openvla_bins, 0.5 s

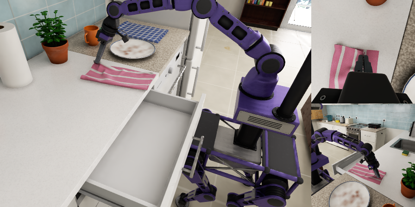R -269 -202 1029, -44 77 47, 18 -44 88, 2. Camera 1462, 6 -78 -63

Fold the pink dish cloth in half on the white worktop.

134 117 114 84 119 134 0
